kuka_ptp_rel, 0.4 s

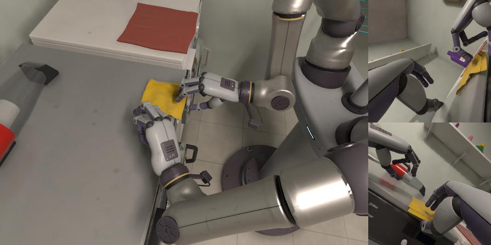R joints -35 58 132 -127 93 169, 533 13 20, 66 -19 -72, 70 -19 69, 35, tips 16 26 137, 25 78 138, 6 77 138, -11 30 88. L joints 14 57 68 88 75 -153, 655 111 66, 57 -69 -44, 4 56 -83, 40, tips 17 -23 137, 25 -80 138, 6 -80 138, -11 -31 88. Camera 607 453 574, -9 -55 -83, -100 8 5

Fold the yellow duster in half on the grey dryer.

R: PTP_REL {A1 1.44, A2 3.41, A3 -0.63, A4 -2.03, A5 4.62, A6 1.90}
R: GRIP(35.4)
L: GRIP(40.6)
